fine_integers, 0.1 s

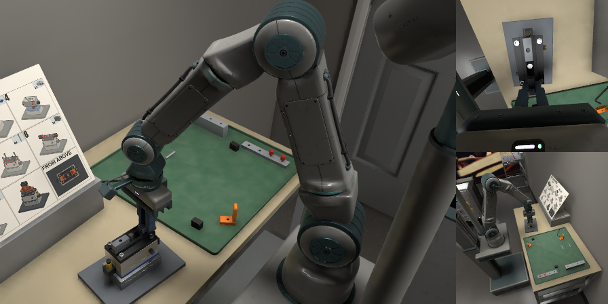R 418 124 129, 0 0 -100, 99 -15 0, 13. Base. Camera -101 662 922, 41 -67 -62, -81 -58 8
41847,12425,12930,23742,20512,7,1319,0,0,0

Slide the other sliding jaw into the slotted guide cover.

41970,12920,13021,23737,20517,23,18,-7,10,-2
